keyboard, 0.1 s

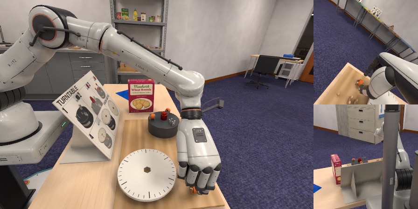R 146 402 293, 0 100 1, 13 1 -99, 19, tips 21 38 177, 21 96 178, 9 61 105, -14 57 94, -30 55 85. Base. Camera 1208, 2 45 89, 100 -5 0

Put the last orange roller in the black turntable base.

-
